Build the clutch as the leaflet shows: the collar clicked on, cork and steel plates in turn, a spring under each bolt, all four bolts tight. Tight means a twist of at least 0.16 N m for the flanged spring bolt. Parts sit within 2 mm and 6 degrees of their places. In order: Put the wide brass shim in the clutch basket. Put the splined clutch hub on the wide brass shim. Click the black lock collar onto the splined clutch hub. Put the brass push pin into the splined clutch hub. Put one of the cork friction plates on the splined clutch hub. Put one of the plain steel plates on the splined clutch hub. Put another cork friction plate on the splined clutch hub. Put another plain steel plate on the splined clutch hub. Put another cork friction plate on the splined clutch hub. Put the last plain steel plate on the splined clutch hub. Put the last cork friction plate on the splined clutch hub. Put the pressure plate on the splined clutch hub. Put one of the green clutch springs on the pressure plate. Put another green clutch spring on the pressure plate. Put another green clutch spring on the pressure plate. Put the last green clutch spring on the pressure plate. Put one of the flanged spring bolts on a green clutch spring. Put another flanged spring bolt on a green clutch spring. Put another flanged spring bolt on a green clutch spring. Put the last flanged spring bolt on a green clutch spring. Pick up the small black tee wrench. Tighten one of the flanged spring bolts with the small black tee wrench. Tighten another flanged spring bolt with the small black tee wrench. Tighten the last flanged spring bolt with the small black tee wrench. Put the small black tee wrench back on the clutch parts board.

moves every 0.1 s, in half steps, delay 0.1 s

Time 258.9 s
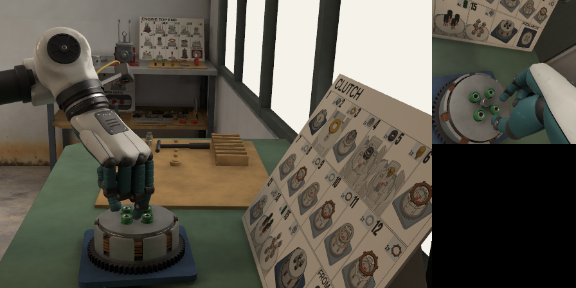C516 R468570416500600500582500443009t515530624i515564625m507543574r490540566l478539559e368535412

Rt500505500i500495500
Rt500504500i500495500
Rt500504500i500495500
Rt500504500i501495500
Rt500505500i501495500
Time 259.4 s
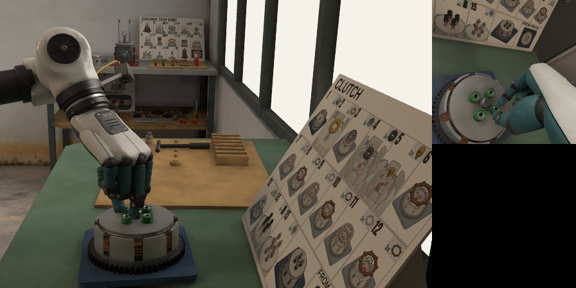C516 R468570416500600500582500443000t515536624i516557626m507543574r490540566l478539559e369535412

Rt500505500i501494500
Rt500505500i500495500
Rt500502500
Rt501506498i501493498m500500499r500500499l500501499
Ri501493498m500500497r500500497l501501498
Rt500506498l501500497
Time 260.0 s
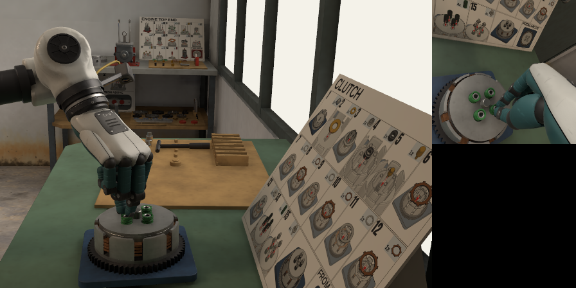C516 R468570416500600500582500443000t515541625i516552626m507544573r490540566l478539559e369535412

Rt500506498m500500497r500500497l501500497
Rm500500497r500500498
R497494500t500501499i500500499m500500499r500500499l500501500
Rt500493500i499509500m500500503r500500502l500500502
Rt500487500i498518501m500500505r500501503l500500503
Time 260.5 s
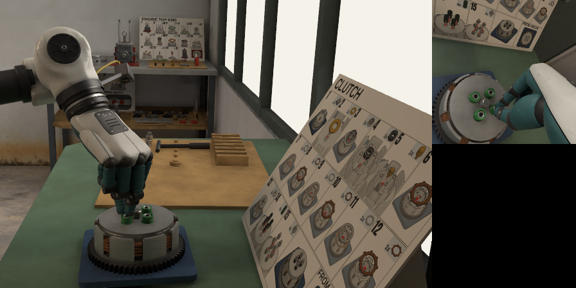C516 R468569416500600500582500443000t515539624i517551625m507544569r490540562l479540556e368535412

Ri498515500r500501503l500500502
Rr500500502l500500502
R499494502i500502499
R499486502
R499478502
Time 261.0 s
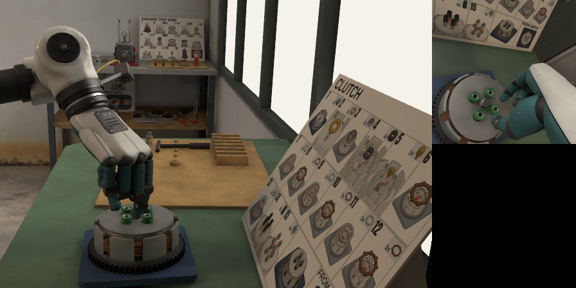C516 R468569416500600500582500443013t515527624i515566625m507544574r490540566l479539559e369534411

R498472503
R498470503
R497478500
hold
hold
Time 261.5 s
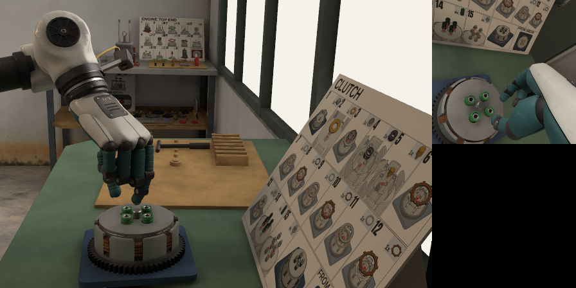C516 R468564416500600500582500443013t515527624i515566625m507544574r490540566l479539559e369532410

R499496502
hold
Rt500499500i499502500
Rt500490502i499512502
Rt500477502i499526502
Rt500467500i500534499
Rt500470497i501527496
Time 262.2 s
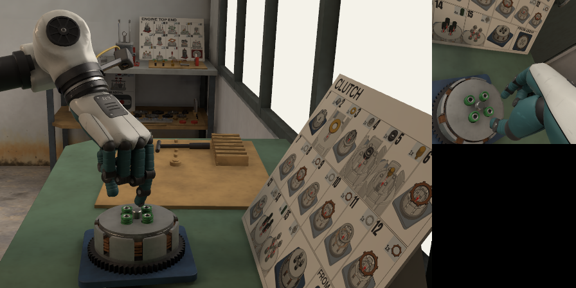C516 R468564416500600500582500443036t515513627i514585628m507544574r490540566l479539559e369532410

hold
hold
hold
hold
R502502520503492502500t501511501i500489500
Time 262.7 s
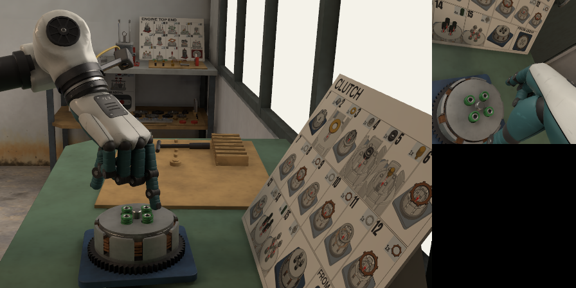C516 R468564416500600500582500443069t515488623i515601625m507544574r490540566l479539559e369532410

R506504541505484504500
R509486563506476502500t500513501
R509458576506470499500t500510496i500491489
R503432587507464495500t500511489i501488482
R497418594505460494500t501513483i501489484
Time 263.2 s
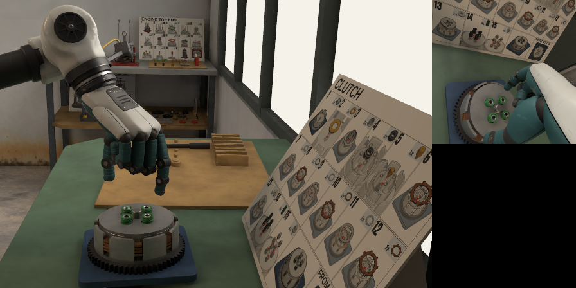C516 R470560429498600504592503460044t515505623i515584621m507544574r490540566l479539559e373535416

R486414598503458492500i501491491
R478422602503456492500t501511491i501490498
R471440610503452492500t501511497i501494500
R471462617504452495500t501510499i501495500
R473488624505454497500t500502500i500496500
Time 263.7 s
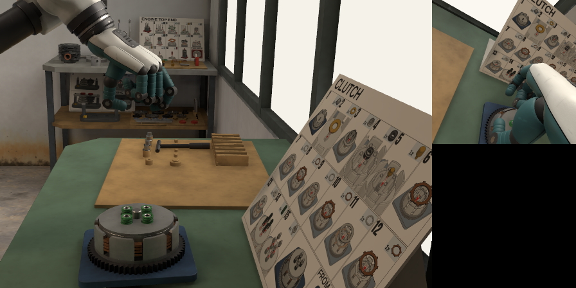C516 R466542456503600507600497499019t517522607i517570608m507544574r490540566l479539559e378538425

R477508625507458498500i500497500
R483520624508460499500t500498500
R486528624510464500500t500503500
R491534623507468501500t500501499i500498499
R494534623507470501500t500506498i501493497m500500498r500501498l500500499
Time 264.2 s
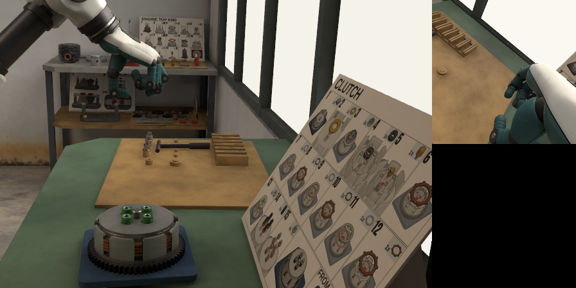C516 R462546488500599514594495533016t517525607i517567608m507544574r490540566l479539559e379548452

R494534626506470499500t500502499i500497499m499500500r499500500l500499500
R494532623503472500500t501507498i501495498m500500498r500500498l500500498
R493532625503472500500t500500501i499504502m500500501r500500501l500500501
R494530626501472498500m500500501
R494530626497472498500
